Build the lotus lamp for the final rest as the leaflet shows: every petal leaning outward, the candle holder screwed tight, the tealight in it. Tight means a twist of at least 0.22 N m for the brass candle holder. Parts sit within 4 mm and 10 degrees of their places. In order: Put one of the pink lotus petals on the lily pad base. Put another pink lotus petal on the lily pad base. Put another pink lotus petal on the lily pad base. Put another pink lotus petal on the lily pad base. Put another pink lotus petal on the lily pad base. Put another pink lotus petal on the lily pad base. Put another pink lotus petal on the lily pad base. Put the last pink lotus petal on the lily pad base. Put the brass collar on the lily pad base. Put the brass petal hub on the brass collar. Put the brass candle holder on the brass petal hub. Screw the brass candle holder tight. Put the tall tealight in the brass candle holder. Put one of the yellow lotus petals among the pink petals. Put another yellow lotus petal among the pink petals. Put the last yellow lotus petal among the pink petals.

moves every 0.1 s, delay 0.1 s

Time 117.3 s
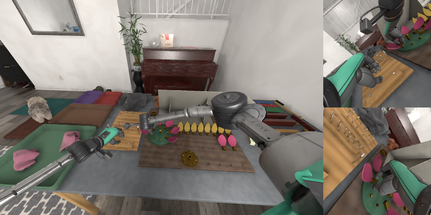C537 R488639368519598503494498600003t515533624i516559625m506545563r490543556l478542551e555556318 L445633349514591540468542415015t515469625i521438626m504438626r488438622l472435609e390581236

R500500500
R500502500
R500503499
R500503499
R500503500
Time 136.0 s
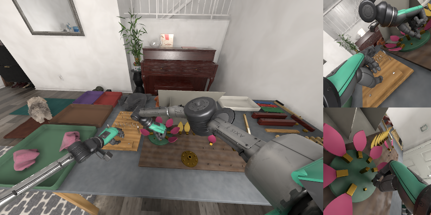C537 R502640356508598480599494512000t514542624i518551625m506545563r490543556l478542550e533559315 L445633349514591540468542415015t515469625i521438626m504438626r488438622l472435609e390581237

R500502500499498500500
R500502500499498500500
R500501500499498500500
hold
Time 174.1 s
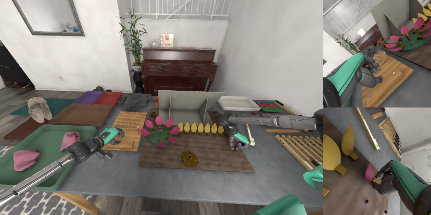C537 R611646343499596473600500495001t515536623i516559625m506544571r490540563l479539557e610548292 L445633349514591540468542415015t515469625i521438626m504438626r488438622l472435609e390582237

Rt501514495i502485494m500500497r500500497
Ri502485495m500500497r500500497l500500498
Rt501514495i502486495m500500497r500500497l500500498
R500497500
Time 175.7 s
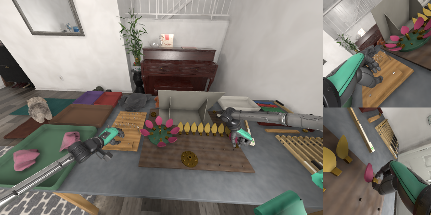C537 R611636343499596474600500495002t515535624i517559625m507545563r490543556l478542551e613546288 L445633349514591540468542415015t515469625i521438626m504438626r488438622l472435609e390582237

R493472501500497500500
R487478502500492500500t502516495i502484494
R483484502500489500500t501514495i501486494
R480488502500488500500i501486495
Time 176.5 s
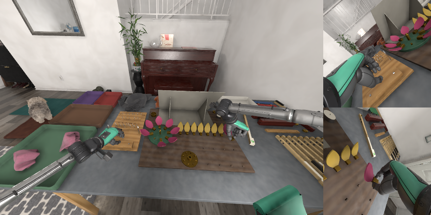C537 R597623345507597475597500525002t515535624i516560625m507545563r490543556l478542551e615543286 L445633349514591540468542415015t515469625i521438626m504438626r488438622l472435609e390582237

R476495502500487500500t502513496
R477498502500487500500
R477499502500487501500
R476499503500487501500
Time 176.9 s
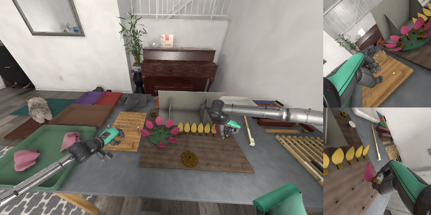C537 R588622346511597476591500541002t515535624i516560625m507545563r490543556l478542551e614543288 L445634349514591540468542415015t515469625i521438626m504438626r488438622l472435609e390582237

R476499503500487500500
R477499503500487500500
R478500503501487500500
R478500502501487501500
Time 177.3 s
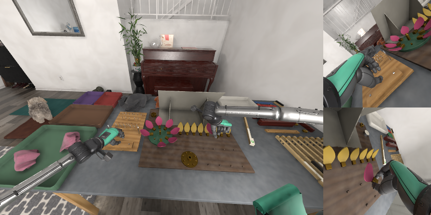C537 R578621348515597479581500558002t515535624i516560625m507545563r490543556l478542551e611543291 L445633349514591540468542415015t515469625i521438626m504438626r488438622l472435609e390582237

R478500501500487501500e495496507
R479500501500487500500
R479499502500487500500
R480498502500487500500
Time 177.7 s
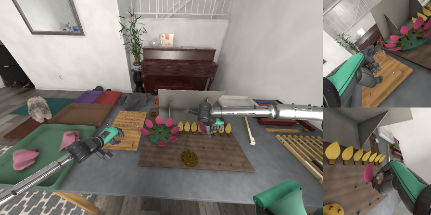C537 R568620348519597483566500575002t515535624i516560625m507545563r490543556l478542551e608540294 L445632349514591540468542415015t515469625i521438626m504438626r488438622l472435609e390581236

R480500502500487501500
R478500501500487501500
R476500501500487500500
R476500502501487500500
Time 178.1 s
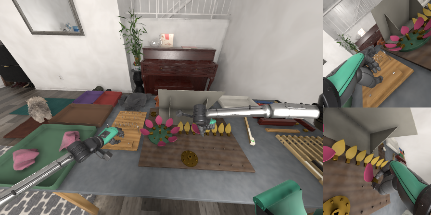C537 R560620349521597486552500585002t515535624i516560625m507545563r490543556l478542551e606540296 L445632349514591540468542415015t515469625i521438626m504438626r488438622l472435609e390581236

R476500502501487501500
R478499501500486501500
R479499501500486500500
R478500501500487500500i502487496
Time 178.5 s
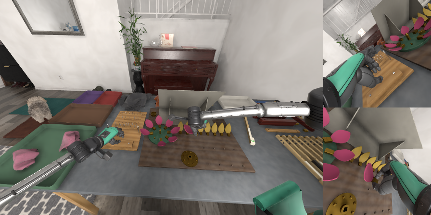C537 R550620350524597492534500594002t515535624i516560625m507545563r490543556l478542551e604540299 L445632349514591540468542415015t515469625i521438626m504438626r488438622l472435609e390581236

R478500502500487501500e491496507
R478500502500487501500
R477500501501487501500t501514495i502485494
R477501501501487500500t501511496i502487495
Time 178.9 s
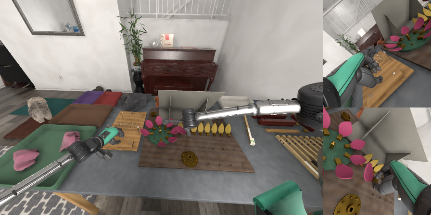C537 R540621351524597496515500599002t515535624i516560626m507545563r490543556l478542551e600539303 L445633349514591540468542415015t515469625i521438626m504438626r488438622l472435609e390581237

R477499502500487500500
R477499502500487501500t501512496
R477499502500487501500t501514495i502487495
R478500503500487500500t502517494i503485494
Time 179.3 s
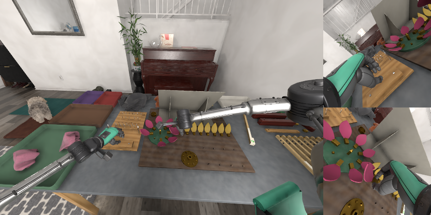C537 R530621352524597502495500600002t515535624i516559625m507545563r490543556l478542551e596540306 L445633349514591540468542415015t515469625i521438626m504438626r488438622l472435609e390581237

R479500504500487500500t502515495i503486495e490496506
R479499504500487501500
R479498503500487501500t502519493i502482493
R479499501500487501500t502517494i502483494
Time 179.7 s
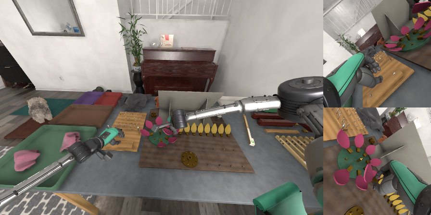C537 R520622355524597506475500597002t515535624i517559625m507545563r490543556l478542551e592539309 L445633349514591540468542415015t515469625i521438626m504438626r488438622l472435609e390582237

R479499502501487501500t502515495i502485495
R479500502501487501500
R479501502500487500500t502514495
R479503502500487500500i502486495
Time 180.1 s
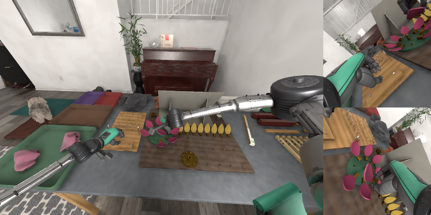C537 R511622356521597511457499590002t515535624i516560625m507545563r490543556l478542551e588539310 L445633349514591540468542415015t515469625i521438626m504438626r488438622l472435609e390582237

R479505502500487501500e488499506
R479506502500487501500t502517494i502483493
R479506503500487501500t503520493i503480492
R477505502500487501500t503523491i504477490
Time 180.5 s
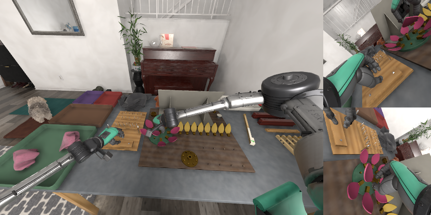C537 R500624357518597515438499578002t515535624i516559625m507545563r490543556l478542551e582539313 L445632349514591540468542415015t515469625i521438626m504438626r488438622l472435609e390581236

R479508501500487500500t504526489i505475488
R483511501500488500500t504528487i505472486
R488517501500492501500t504529487i506471486
R494524501e490511503
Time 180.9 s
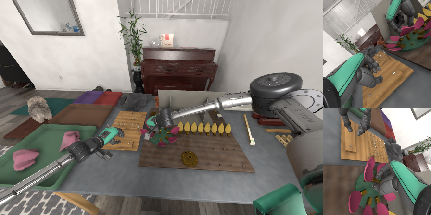C537 R493628358516597518426500568001t515536624i516559625m507545563r490543556l478542551e578540315 L445633349514591540468542415015t515469625i521438626m504438626r488438622l472435609e390581237

R498524500t504528487i505472486
R499517500t504527487i505473487
R500510499500500500500t503524490i504477490
R500504500t503515495i502484494m500500499l500500499
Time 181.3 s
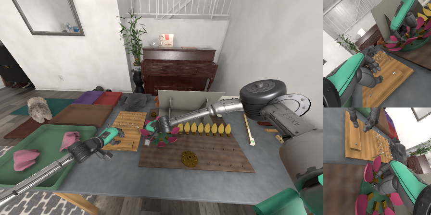C537 R492638358515597518425499567001t515536623i517559625m507545563r490543556l478542551e574546316 L445633349514591540468542415015t515469625i521438626m504438626r488438622l472435609e390582237

Rt502510497i501489496
R500499500
hold
R501500500m500500501l500500501
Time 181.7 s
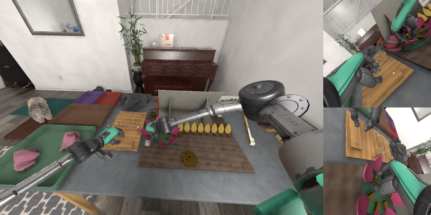C537 R492638358515597518425499567002t516535624i516560625m507545562r490544556l478542550e574546316 L445633349514591540468542415015t515469625i521438626m504438626r488438622l472435609e390582237

R501502500500501501500t502513496i502488496
R501503500500501503500t502514495i502487495
R501503500500501503500
R501502499500501502500
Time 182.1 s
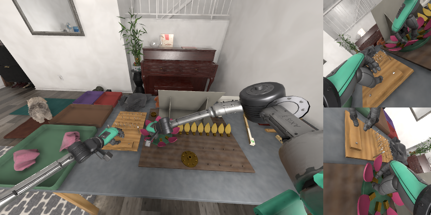C537 R492639358513598518426497567002t516535624i516560625m507545563r490544556l478542551e575547316 L445633349514591540468542415015t515469625i521438626m504438626r488438622l472435609e390582237

Rt502514495i502486495
R500500500i502485495
hold
Rt502515495
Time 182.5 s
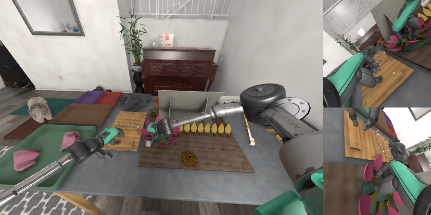C537 R492639358512598518427497568002t516535624i516560625m507545563r490544556l478542551e575548316 L445633349514591540468542415015t515469625i521438626m504438626r488438622l472435609e390582237

hold
R500500500500498500500
R501500500499497500500
R501500500499497500500t501514496
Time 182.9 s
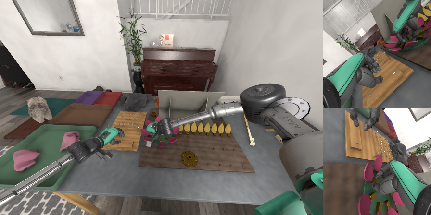C537 R492640358511598518425497567002t516535624i516560625m507545563r490544556l478542551e575548316 L445633349514591540468542415015t515469625i521438626m504438626r488438622l472435609e390582237

hold
R501499500500499500500
R501499500
Rt501512495i502487495
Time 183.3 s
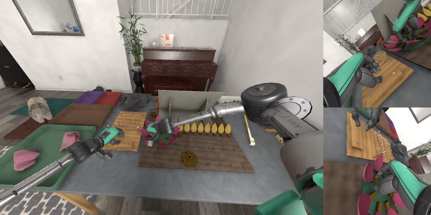C537 R493639358511598517424497565002t515535624i516560625m507545563r490544556l478542551e576547316 L445633349514591540468542415015t515469625i521438626m504438626r488438622l472435609e390582237

Ri502487496
R499500499t501511496i502488496
R499501499t501513496i502487496
Rt501514496i502485495
